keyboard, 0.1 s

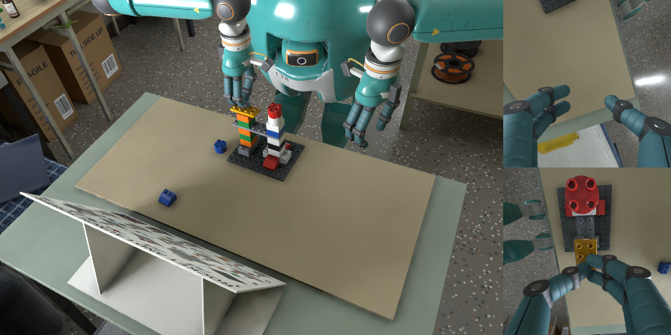R -69 610 753, 0 100 0, -49 0 -87, 0, tips 0 -4 142, 12 7 144, -12 7 144. L 187 582 594, 0 100 0, 79 0 61, 43, tips 0 31 145, 12 -29 147, -12 -29 147. Base. Camera 784, -6 75 66, 100 8 0

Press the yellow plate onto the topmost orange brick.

R> z4
